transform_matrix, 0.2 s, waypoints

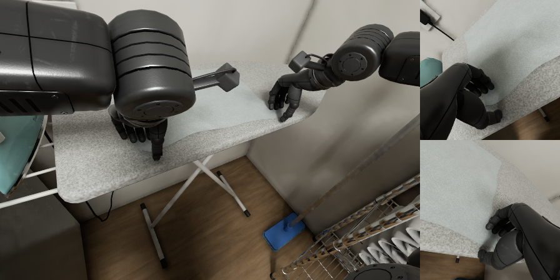R 452 -469 895, -3 1 -100, 96 -28 -3, 39, tips 15 20 124, 21 74 125, 4 74 125, -12 75 122, -28 77 109. L 466 -117 896, -4 0 -100, -100 3 4, 40, tips 15 -19 125, 21 -74 125, 4 -75 125, -12 -75 122, -27 -77 109. Camera 212 -50 1178, 55 -45 -70, -51 -85 15
right matrix: 0.283 0.958 -0.032 0.452 0.959 -0.283 0.008 -0.469 -0.001 -0.033 -0.999 0.895; gripper: 0.039; thumb: 0.015 0.020 0.124; index: 0.021 0.074 0.125; middle: 0.004 0.074 0.125; ring: -0.012 0.075 0.122; little: -0.028 0.077 0.109
left matrix: -0.028 -0.999 -0.040 0.466 -1.000 0.028 0.000 -0.117 0.002 0.040 -0.999 0.896; gripper: 0.040; thumb: 0.015 -0.019 0.125; index: 0.021 -0.074 0.125; middle: 0.004 -0.075 0.125; ring: -0.012 -0.075 0.122; little: -0.027 -0.077 0.109

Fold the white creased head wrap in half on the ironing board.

right matrix: 0.283 0.958 -0.033 0.452 0.959 -0.283 0.009 -0.469 -0.001 -0.035 -0.999 0.892; gripper: 0.040; thumb: 0.015 0.019 0.124; little: -0.028 0.078 0.109
left matrix: -0.029 -0.999 -0.041 0.466 -1.000 0.029 0.000 -0.117 0.002 0.041 -0.999 0.895; thumb: 0.015 -0.019 0.124; index: 0.021 -0.075 0.125; middle: 0.004 -0.074 0.125
